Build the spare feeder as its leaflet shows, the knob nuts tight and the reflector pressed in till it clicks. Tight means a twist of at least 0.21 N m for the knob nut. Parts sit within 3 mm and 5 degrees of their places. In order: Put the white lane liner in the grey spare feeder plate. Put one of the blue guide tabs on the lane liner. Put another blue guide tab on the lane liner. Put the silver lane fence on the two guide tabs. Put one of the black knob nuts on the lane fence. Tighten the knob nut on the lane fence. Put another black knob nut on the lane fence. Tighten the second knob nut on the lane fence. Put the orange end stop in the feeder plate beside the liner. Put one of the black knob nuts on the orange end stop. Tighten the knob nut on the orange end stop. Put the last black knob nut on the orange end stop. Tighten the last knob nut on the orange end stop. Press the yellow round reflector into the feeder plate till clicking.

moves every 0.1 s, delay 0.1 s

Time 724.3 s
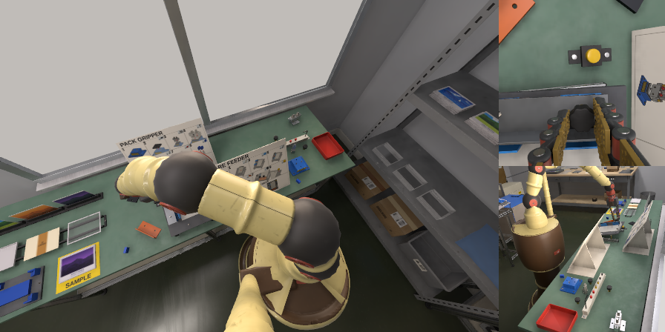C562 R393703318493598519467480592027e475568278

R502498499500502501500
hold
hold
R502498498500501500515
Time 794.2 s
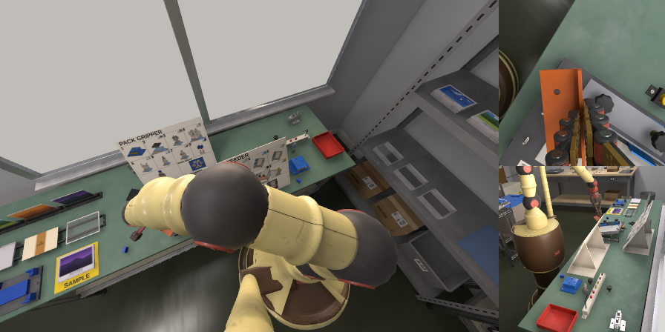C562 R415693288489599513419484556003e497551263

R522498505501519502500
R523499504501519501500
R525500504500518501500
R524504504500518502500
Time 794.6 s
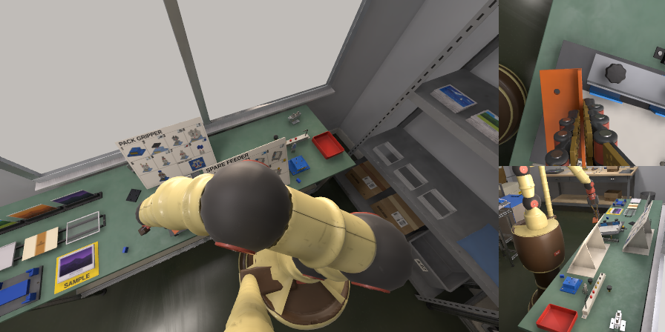C562 R424693290491598517437481576003e503549262

R521508505500518502500
R514513505500516502500
R507518505500512501500
R503521505
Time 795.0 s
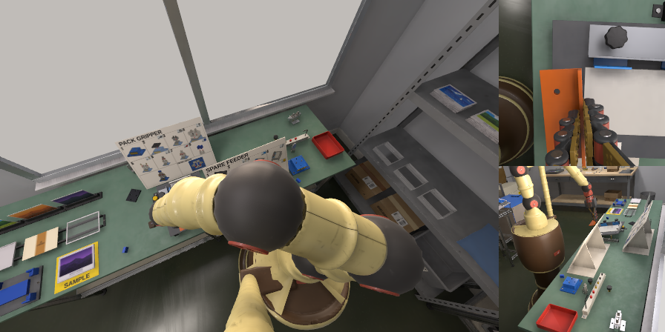C562 R431698293492598518458480589003e502552263

R501521504
R500517503
R501512502
R500505501501500501500
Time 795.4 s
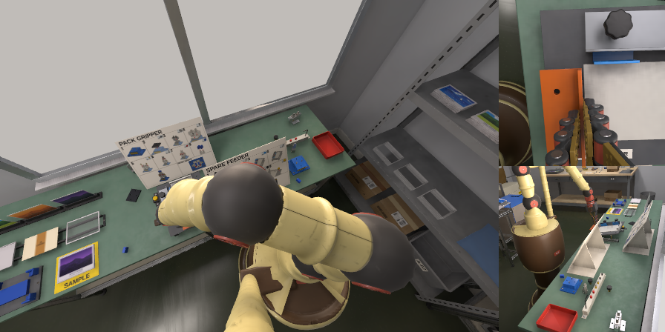C562 R431707295493598518460480590003e498557265

R501500500
hold
hold
R501499499
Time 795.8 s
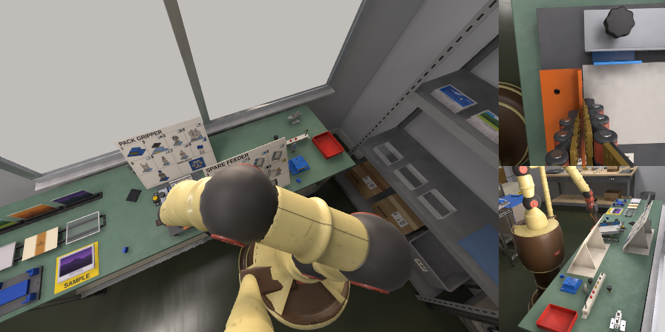C562 R431708295492598519461479590003e498557265

hold
R501500499
hold
R501499499
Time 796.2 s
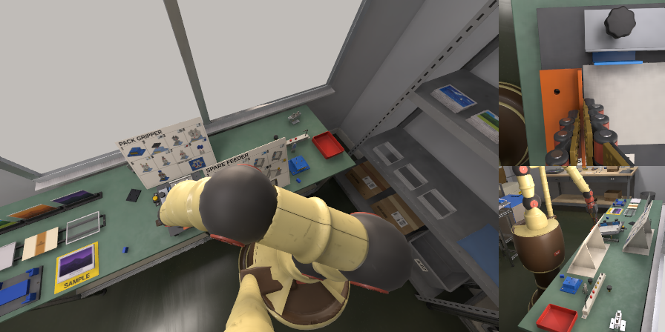C562 R431708295492598519461480590003e498557265

hold
hold
R500498499
R499498499
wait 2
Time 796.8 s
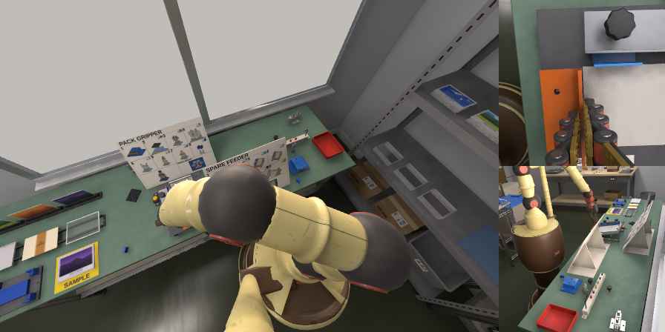C562 R431708295493598519461480590003e497557265

hold
R502499499
R501500499
R501502499
R500504499
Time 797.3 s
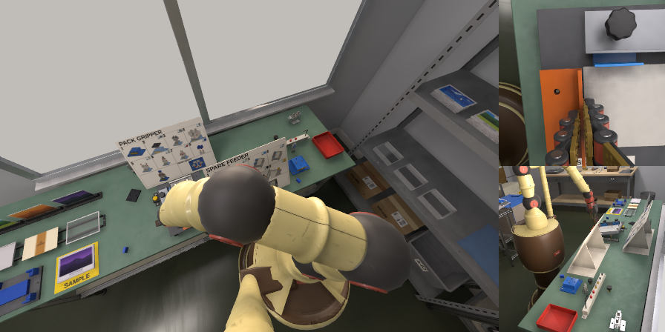C562 R431709295492598519461480590003e497558265

R500505500
R500505501
R500504500
R500503500
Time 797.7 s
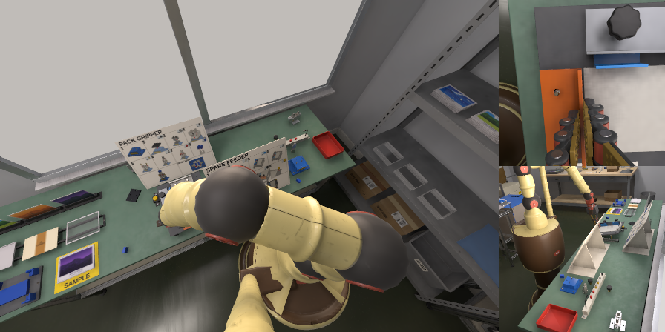C562 R430712295493598519461480590003e495560266

R501501500
R501501500
hold
hold
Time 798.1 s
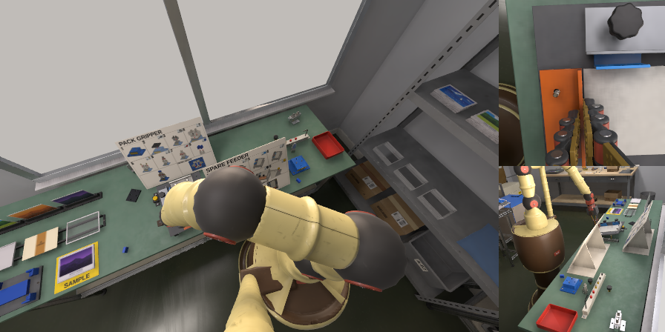C562 R430713295492598519461479590003e495560266

hold
hold
R501499500500500500514
R501499500500500500513
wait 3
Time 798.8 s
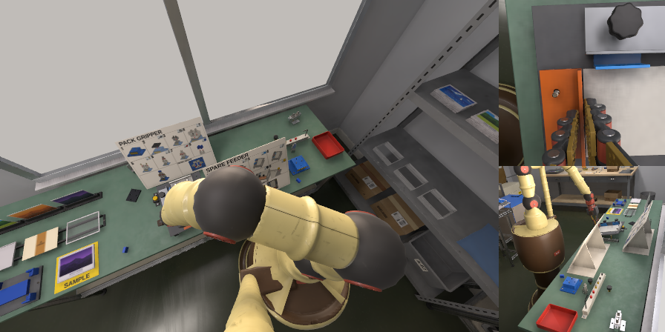C562 R430713296492598519461480590015e495561266

hold
hold
hold
R502492497
R502484495
